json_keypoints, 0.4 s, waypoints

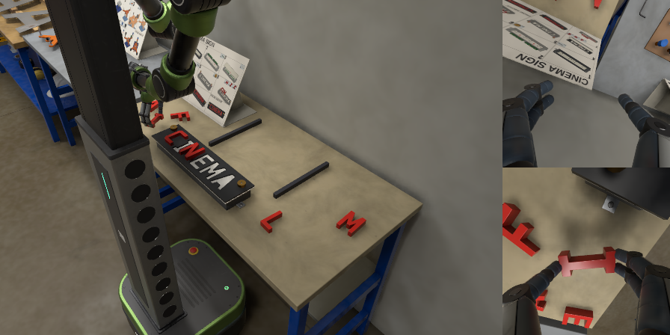R 168 339 64, 0 0 -100, -88 -47 0, 74, tips 0 -44 145, 12 47 146, -12 47 147. L 517 573 353, 0 0 -100, -31 95 0, 96, tips 0 57 146, 12 -56 147, -12 -56 147. Base. Camera -412 -993 961, 49 59 -64, 77 -64 0
{"right": {"points": [167.9, 339.3, 184.1, 209.5, 361.3, 64.2, 126.7, 317.2, 64.0], "thumb": [0.0, -43.8, 145.0], "index": [11.5, 47.1, 146.4], "middle": [-11.5, 47.1, 146.7]}, "left": {"points": [516.9, 573.0, 473.4, 499.3, 627.6, 353.2, 535.0, 517.6, 353.7], "thumb": [0.0, 56.9, 145.7], "index": [11.5, -55.9, 146.7], "middle": [-11.5, -55.7, 146.8]}, "base": [0.0, 0.0, 0.000]}

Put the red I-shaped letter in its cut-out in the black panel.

{"right": {"points": [165.3, 250.1, 238.7, 204.5, 260.4, 119.0, 128.0, 239.1, 118.4], "thumb": [0.0, -20.8, 141.0], "index": [11.5, 26.1, 144.4], "middle": [-11.5, 26.1, 144.6]}, "left": {"points": [516.8, 572.4, 473.8, 499.1, 627.3, 353.6, 535.0, 516.9, 353.9], "index": [11.5, -56.3, 146.6], "middle": [-11.5, -56.6, 146.7]}, "base": [-0.1, 0.0, 0.000]}
